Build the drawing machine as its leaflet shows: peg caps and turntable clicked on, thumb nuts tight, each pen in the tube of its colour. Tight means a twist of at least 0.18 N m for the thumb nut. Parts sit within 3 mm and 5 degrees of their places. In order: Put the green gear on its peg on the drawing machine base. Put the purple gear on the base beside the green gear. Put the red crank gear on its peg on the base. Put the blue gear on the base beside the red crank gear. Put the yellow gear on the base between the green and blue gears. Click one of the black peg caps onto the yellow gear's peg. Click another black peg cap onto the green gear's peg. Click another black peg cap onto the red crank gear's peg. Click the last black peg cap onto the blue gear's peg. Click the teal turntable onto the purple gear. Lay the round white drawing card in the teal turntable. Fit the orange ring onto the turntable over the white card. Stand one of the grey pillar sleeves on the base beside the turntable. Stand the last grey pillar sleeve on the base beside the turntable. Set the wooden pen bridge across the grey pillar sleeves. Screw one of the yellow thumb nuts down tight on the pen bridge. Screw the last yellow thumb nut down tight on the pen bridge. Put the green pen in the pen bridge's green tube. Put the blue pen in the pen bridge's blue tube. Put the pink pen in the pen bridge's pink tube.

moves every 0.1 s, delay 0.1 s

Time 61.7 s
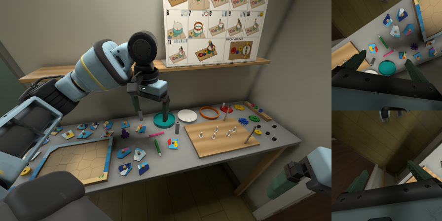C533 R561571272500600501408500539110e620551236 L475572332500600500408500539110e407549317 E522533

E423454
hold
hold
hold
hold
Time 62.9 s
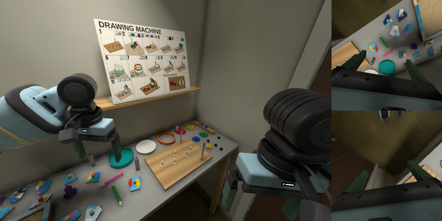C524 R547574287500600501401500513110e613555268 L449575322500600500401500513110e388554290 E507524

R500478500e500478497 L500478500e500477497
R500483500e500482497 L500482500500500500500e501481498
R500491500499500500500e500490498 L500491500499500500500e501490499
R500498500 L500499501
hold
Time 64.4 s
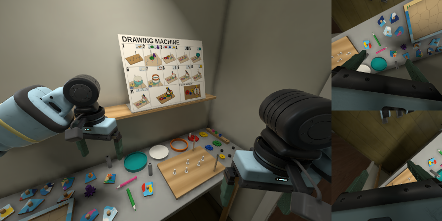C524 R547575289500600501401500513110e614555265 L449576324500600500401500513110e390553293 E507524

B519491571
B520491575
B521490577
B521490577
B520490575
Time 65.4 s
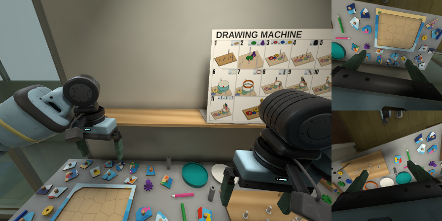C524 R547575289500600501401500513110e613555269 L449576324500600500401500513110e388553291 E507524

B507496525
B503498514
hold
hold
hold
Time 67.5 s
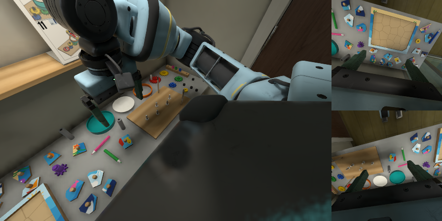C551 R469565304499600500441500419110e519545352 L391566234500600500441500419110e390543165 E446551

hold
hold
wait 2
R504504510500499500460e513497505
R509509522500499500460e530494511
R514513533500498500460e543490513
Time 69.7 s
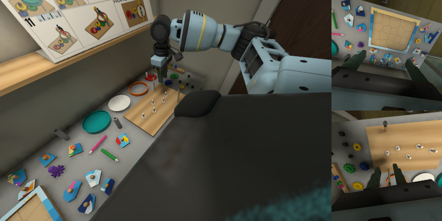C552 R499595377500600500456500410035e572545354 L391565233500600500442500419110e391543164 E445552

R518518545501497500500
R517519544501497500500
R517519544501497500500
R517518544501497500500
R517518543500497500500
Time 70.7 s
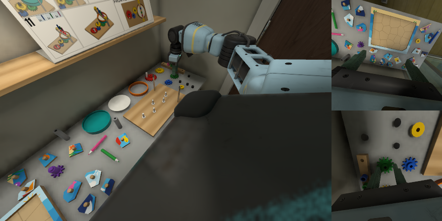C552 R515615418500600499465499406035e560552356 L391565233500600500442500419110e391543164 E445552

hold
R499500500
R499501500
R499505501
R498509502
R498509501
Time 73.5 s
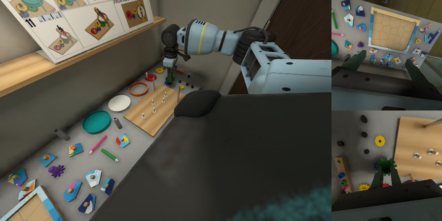C552 R505605387500600501471501404020e575547353 L391566233500600500442500419110e391543164 E445552

R485499452499497500500
R486500453499497500500
R487501455499497500500e494498502
R490504465499497500500e493499502
R493506477
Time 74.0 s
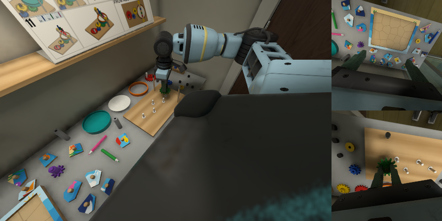C552 R498604362500600500477500403020e574547354 L391566233500600500442500419110e391543164 E445552

R496505489
hold
R500500500
hold
R500500500
R500500500500499500500
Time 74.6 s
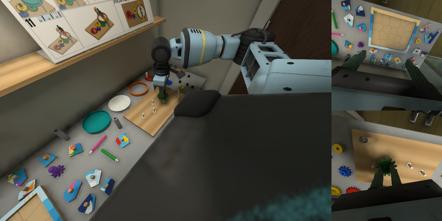C552 R496606358500600500478500403020e573548354 L391566233500600500442500419110e391543164 E445552

R501500500
R502501500
R502501500501499500500
R501502500
R500503499
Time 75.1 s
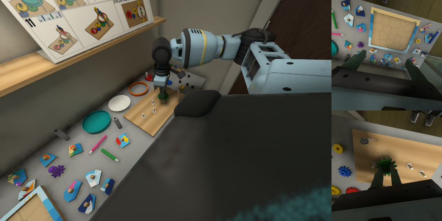C552 R497606358500600501479501402020e574548353 L391566233500600500442500419110e391543164 E445552

R500504499
R500505500
R500505500
R500505500
R500505500
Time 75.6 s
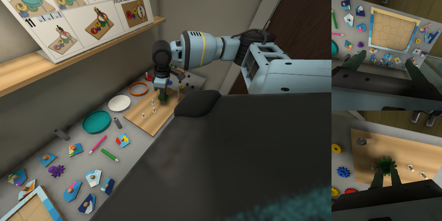C552 R497609358500600500479501402020e573549353 L391566233500600500442500419110e391543164 E445552

R500505500
R500505500
R500505500
R500505500
R500505500
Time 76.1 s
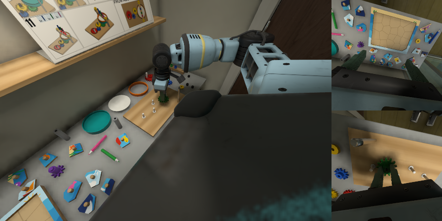C552 R497611358500600501479501402020e573549353 L391566233500600500442500419110e391543164 E445552

R500505500
R500505500
R500505500
R500504500
R500504500
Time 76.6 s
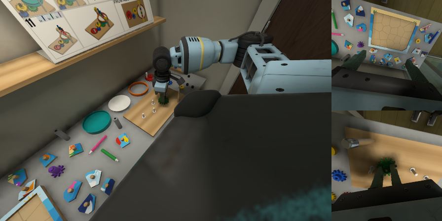C552 R497614358500600500479500402020e573550353 L391566233500600500442500419110e391543164 E445552

R500505500
hold
hold
hold
R500500500
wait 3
R500500500500500500515
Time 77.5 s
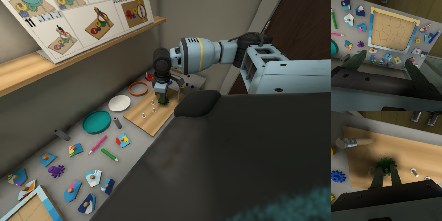C552 R497615358500600501479501402020e573550353 L391566233500600500442500419110e391543164 E445552

R500500500500500500510
hold
hold
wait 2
R500496500500500500505
R499492499
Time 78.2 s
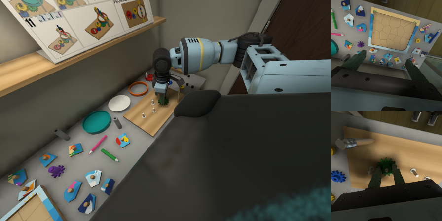C552 R497614358500600500479501402034e573550353 L391566233500600500442500419110e391543164 E445552

R492487493500500501500
R482483485500501502500
R471485476500502502500
R463489469500502503500
R460491466501502503500
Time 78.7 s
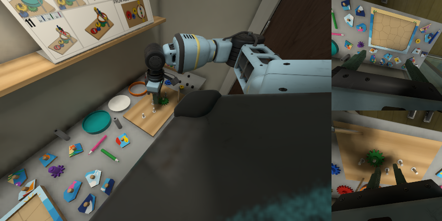C552 R483607346496600501477500403035e564551356 L391566233500600500442500419110e391543164 E445552

R459491465501502503500e456505504
R458492464501501503500e454504502
R459492465501501504500e454503499
R459492465501502504500e455503497
R460492466500502503500e452503493
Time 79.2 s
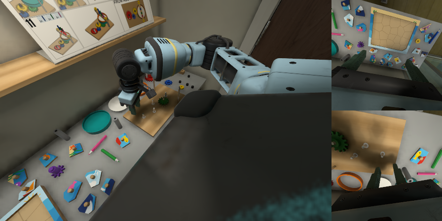C552 R460602327490599503474500404035e539554356 L391566233500600499442500419110e391543164 E445552

R459493465500502503500e452502490
R459495465501502504500
R459498465501502504500
R459501465501501504500
R459503465501501504500
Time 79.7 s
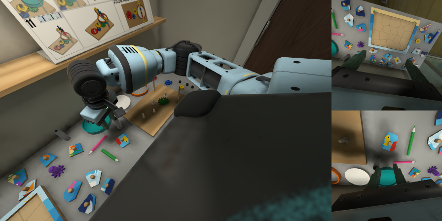C552 R438601308484599505471500404035e513556348 L390566233500600499442500419110e391543164 E445552

R459504465501502503500e457501475
R459504465501502503500e459499473
R459503465501502504500e462501470
R460504465501502504500e465501468
R460505466501501504500
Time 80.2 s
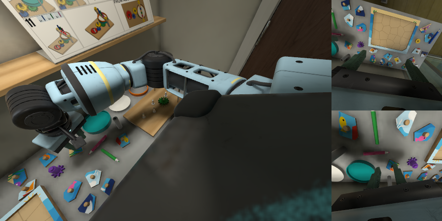C552 R415603289479598507467500406035e490556332 L391566233500600500442500419110e391543164 E445552

R460505466501501504500
R463506468501502504500
R473509477
R483511486
R491508494500500501500
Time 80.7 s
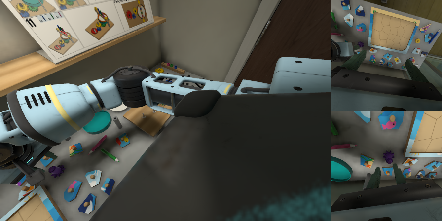C552 R400607276476597509465500406035e477558315 L391566233500600500442500419110e391543164 E445552

hold
hold
hold
R501506500
R502513499
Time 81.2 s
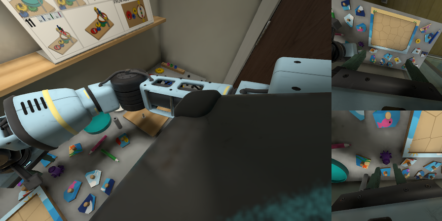C552 R400608276475596509465499406035e477559315 L391566233500600500442500419110e391543164 E445552

R502516499501500500500
R501516500e502505500
R500514500e501504500
R500512500e501505499
R500507500e501503500
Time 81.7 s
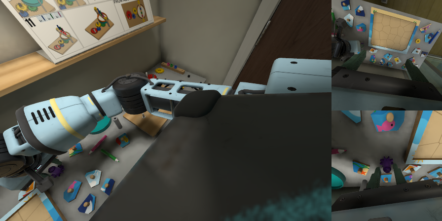C552 R400616276475596510465500406035e477562314 L391566233500600500442500419110e391543164 E445552

hold
hold
hold
R500500500500500500465
hold
hold
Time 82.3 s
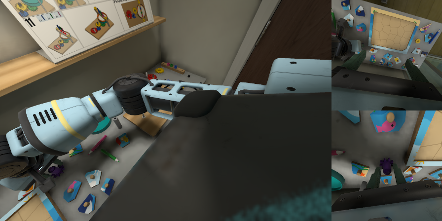C552 R400617276475596510465500406022e477562314 L391566233500600500442500419110e391543164 E445552

hold
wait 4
R500496500
R501492501
R508487506
R518484512500501500500
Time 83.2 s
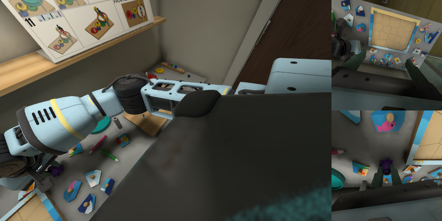C551 R402613277475596510465500406021e478561316 L391566233500600500442500419110e391543164 E445552

R530485521500502500500
R539489527500502500500
R543492529499502500500e533497539
R544493530499502499500e536496537
R544493530500502499500e537498533
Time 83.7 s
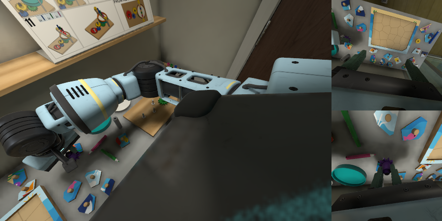C552 R420608289474596510462499408021e494559335 L391566233500600500442500419110e391543164 E445552

R544494529500503499500e539497531
R544493530
R545492531500502500500
R545493530500503499500
R543493531500503499500
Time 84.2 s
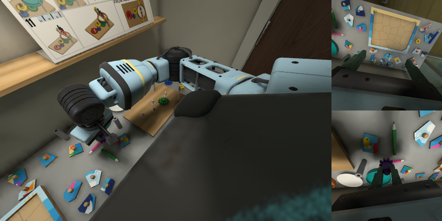C552 R446603307475596512457500410021e518558350 L391566233500600500442500419110e391543164 E445552

R540495534500502499500e552491518
R539496537500502500500e557491515
R537498539500502500500e557492510
R534499541500502499500e555491506
R532500542500503499500e553489502
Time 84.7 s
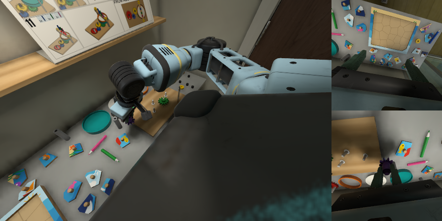C552 R467601327475596513454500411021e548553357 L391566233500600500442500419110e391543164 E445552

R532500543500503500500
R532500542500502500500
R533500543500502500500
R532500543500503500500
R532501543
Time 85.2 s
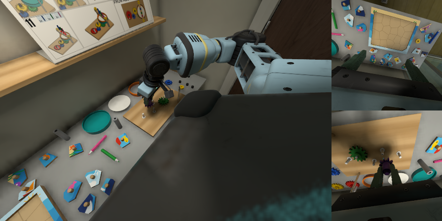C552 R485601350476596514450500414021e574548353 L391566233500600500442500419110e391543164 E445552

R531501541501502500500
R530501539501502500500
R524504531500502500500
R515506520
R507505510
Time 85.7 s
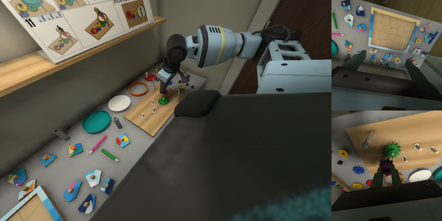C552 R498602367476596515447500415021e587544348 L390566233500600500442500419110e391543164 E445552

hold
hold
hold
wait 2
R500501499500500499500
R500504499501500499500
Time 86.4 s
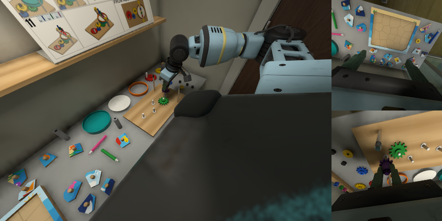C552 R499603369476596515447500415021e588544348 L391566233500600500442500419110e391543164 E445552

R500505500
R500505500
R500505500
R500506500
R500506500
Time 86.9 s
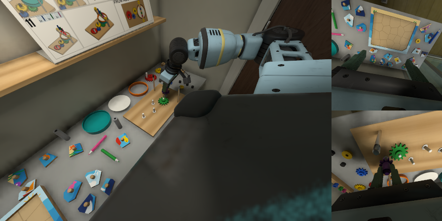C552 R499606369477596516447501415021e587545348 L391566233500600500442500419110e391543164 E445552

R500506500
R500505500
R500505500
R500505500
R500505500
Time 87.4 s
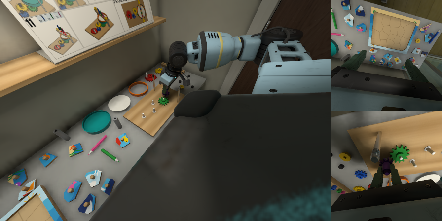C552 R499609369477596516447501415021e587545348 L391566233500600500442500419110e391543164 E445552

R500506500
R500506500
R500506500
R500505500
R500503500
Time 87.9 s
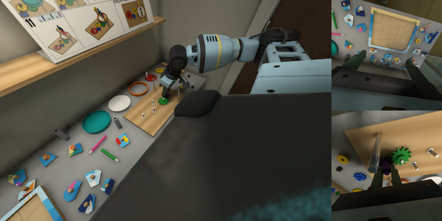C552 R499612369477596516447501415021e587546348 L391566233500600500442500419110e391543164 E445552

hold
hold
R500500500
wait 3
R500500500500500500514
R500500500500500500509
hold
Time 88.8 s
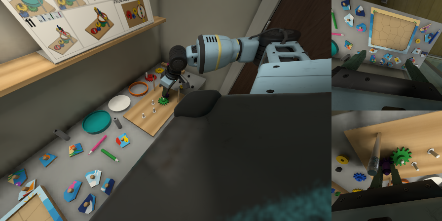C552 R499612369477596516447501415030e587546348 L391566233500600500442500419110e391543164 E445552

hold
hold
hold
R500495500500500500505
R500489500
R500485500
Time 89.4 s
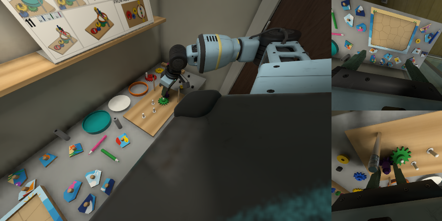C552 R499609369477596516447501415035e587545348 L391566233500600500442500419110e391543164 E445552

R500485501
R499486508500499501500
R499487518501498502500
R498491531501497503500
R496495541502496503500
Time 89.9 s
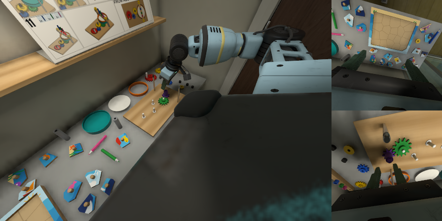C552 R499603379473595516450500413035e587544348 L391566233500600500442500419110e391543164 E445552

R494499545502496504500
R491501545502495505500
R486504542502495505500
R480507538503495505500
R472509533503496505500
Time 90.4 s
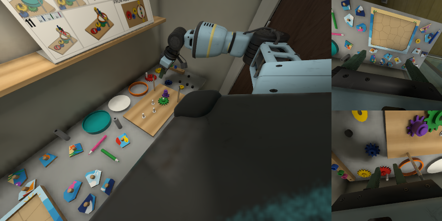C552 R492604400464592516458500409035e578548352 L391566233500600500442500419110e391543164 E445552

R466511530502496504500e464510510
R465513527502496504500e461511509
R468512525503496504500
R477514517502497503500
R486513510501498502500
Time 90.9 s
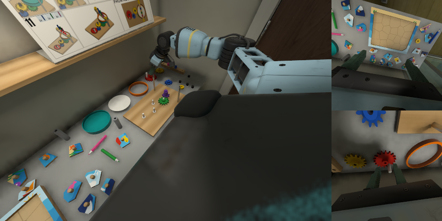C552 R476611414456589516465500406035e559555356 L391566233500600500442500419110e391543164 E445552

R494508504
R498503501
hold
hold
R500506500
R499512501501500501500
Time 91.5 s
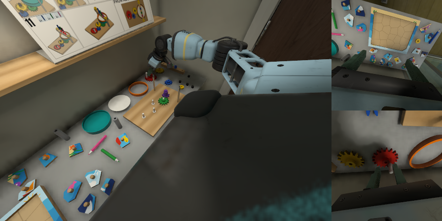C552 R475612415456588516465500406035e557556356 L391566233500600500442500419110e391543164 E445552

R499513500
R500510500
R500506500
hold
hold
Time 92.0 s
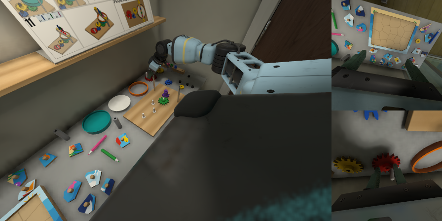C552 R475618415455588517465500406035e557558356 L391566233500600500442500419110e391543164 E445552

R500500500
R500500500500500500465
hold
hold
hold
hold
